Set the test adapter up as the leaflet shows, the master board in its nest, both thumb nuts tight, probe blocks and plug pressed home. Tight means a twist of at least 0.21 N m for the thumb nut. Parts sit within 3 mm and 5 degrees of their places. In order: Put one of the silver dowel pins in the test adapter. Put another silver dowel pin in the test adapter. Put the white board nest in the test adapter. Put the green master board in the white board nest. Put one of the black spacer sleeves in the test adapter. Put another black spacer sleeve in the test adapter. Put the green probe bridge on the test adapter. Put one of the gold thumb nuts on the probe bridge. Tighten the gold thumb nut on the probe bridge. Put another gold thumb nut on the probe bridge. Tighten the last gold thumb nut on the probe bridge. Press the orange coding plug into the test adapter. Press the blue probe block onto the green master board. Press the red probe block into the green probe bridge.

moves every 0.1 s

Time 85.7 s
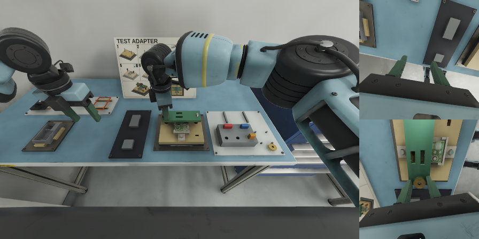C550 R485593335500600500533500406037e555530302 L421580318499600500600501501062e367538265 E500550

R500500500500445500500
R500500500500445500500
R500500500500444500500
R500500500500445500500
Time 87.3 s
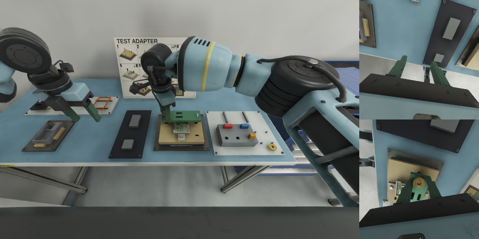C550 R486593335500600500445500584037e555537303 L421580318499600500600501501062e367538265 E500550

R500500500500445500500e500499500
R500500500500444500500e500499500
R500500500500444500500e500501500
R500500500499445500500e500502500
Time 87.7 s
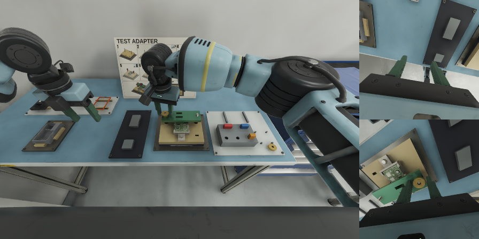C550 R485593335500600500401500514037e556537303 L421580318499600500600501501062e367538265 E500550

R501500500500445500500
R500500500500444500500
R500499500500457500463
R500500500500480500500
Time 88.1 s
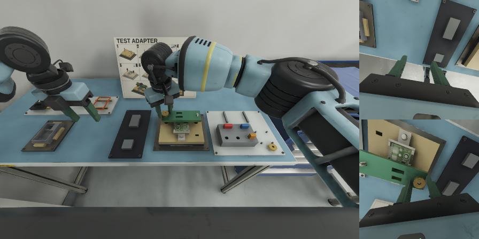C550 R485592335500600500419500442037e556538303 L421580318499600500600501501062e367538265 E500550

hold
hold
R500500500500513499500
R500500500500536499500
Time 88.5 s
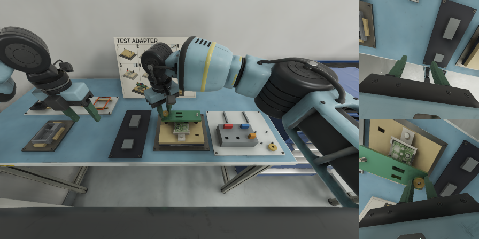C550 R485592335500600500417500444027e556538303 L421580318499600500600501501062e367538265 E500550

R500500500500551500500
R500500500500556500500
R500500500500557500500
R501500500500557500500
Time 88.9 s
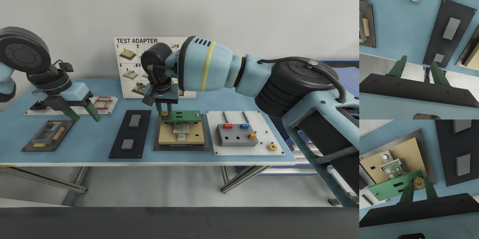C550 R485592335500600500402500522027e556537302 L421580318499600500600501501062e367538265 E500550

R501500501500557500500
R501500501500557499500e498495500
R501500501500557499500e499494499
R501501501500556500500e499496500
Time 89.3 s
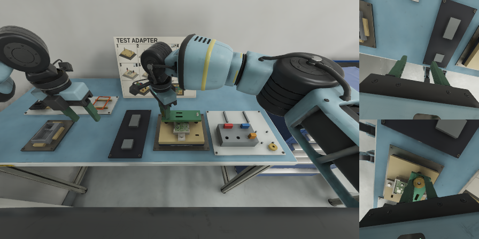C550 R486592335500600500453500589027e556536302 L421580317499600500600501501062e367538265 E500550

R501501501500556500500
R500501501500557499500
R500500501500557499500
R500500501500556500500
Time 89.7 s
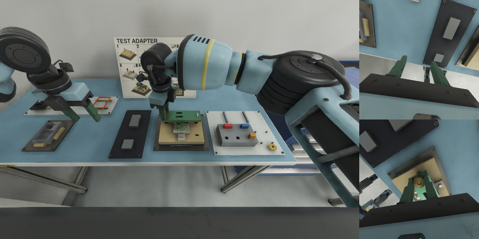C550 R485592335500600500537500593027e555535302 L421580318499600500600501501062e367538265 E500550

R500500501500556500500
R500500501500557500500
R500500500500557500500
R500500500500556500500
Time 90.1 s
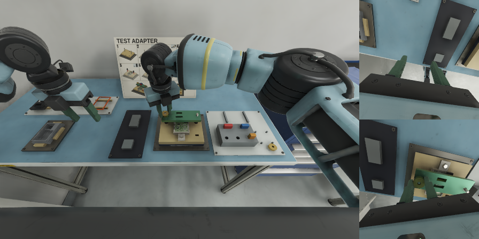C550 R485592335500600500594500533027e555534302 L421580318499600500600501501062e367538265 E500550

R500500500500544500500
R500500500500522500500
hold
hold
